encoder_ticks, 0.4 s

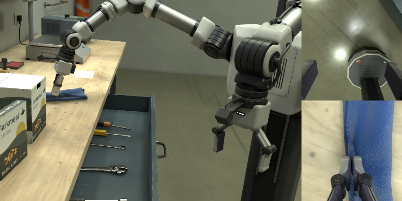R joints 134 52 76 -46 -38 9, 572 -650 196, 26 -10 -96, -36 -93 0, 3. L joints 129 0 66 0 -63 0, 680 247 308, 0 0 -100, 0 -100 0, 96. Torso joints 668. Camera 1315 579 650, -69 -65 -31, -70 71 8
3576,2636,2909,1529,1616,2152,3,3510,2049,2793,2048,1333,2047,96,668

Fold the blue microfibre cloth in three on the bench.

3577,2637,2910,1529,1614,2151,43,3510,2049,2793,2048,1333,2047,96,668
